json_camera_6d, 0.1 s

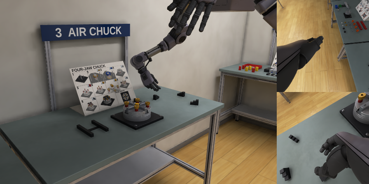R 132 -46 1619, 62 46 63, 12 74 -66, 43, tips 15 17 125, 23 76 125, 5 76 125, -11 40 66, -27 38 59. L 141 -207 690, -16 68 71, 48 -57 66, 29, tips 55 -104 74, 30 -143 97, 5 -154 102, -20 -144 98, -44 -120 88. Base. Camera 1410, 1 -95 -30
{"right": {"position": [0.132, -0.046, 1.619], "rotation": [0.772, -0.489, -0.407, 0.123, 0.743, -0.658], "gripper": 0.043, "thumb": [0.015, 0.017, 0.125], "index": [0.023, 0.076, 0.125], "middle": [0.005, 0.076, 0.125], "ring": [-0.011, 0.040, 0.066], "little": [-0.027, 0.038, 0.059]}, "left": {"position": [0.141, -0.207, 0.690], "rotation": [-0.859, -0.453, 0.237, 0.484, -0.572, 0.662], "gripper": 0.029, "thumb": [0.055, -0.104, 0.074], "index": [0.030, -0.143, 0.097], "middle": [0.005, -0.154, 0.102], "ring": [-0.020, -0.144, 0.098], "little": [-0.044, -0.120, 0.088]}, "base": [0.000, 0.000, 0.000]}

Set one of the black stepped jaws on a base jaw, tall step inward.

{"right": {"position": [0.132, -0.036, 1.638], "rotation": [0.823, -0.560, -0.101, 0.306, 0.585, -0.751], "gripper": 0.044, "thumb": [0.014, 0.017, 0.125], "index": [0.024, 0.076, 0.125], "middle": [0.005, 0.076, 0.125], "ring": [-0.011, 0.040, 0.065], "little": [-0.027, 0.038, 0.059]}, "left": {"position": [0.141, -0.207, 0.690], "rotation": [-0.859, -0.453, 0.237, 0.484, -0.572, 0.662], "gripper": 0.029, "thumb": [0.055, -0.104, 0.074], "index": [0.031, -0.143, 0.097], "middle": [0.005, -0.153, 0.102], "ring": [-0.020, -0.144, 0.098], "little": [-0.044, -0.122, 0.085]}, "base": [0.000, 0.000, 0.000]}
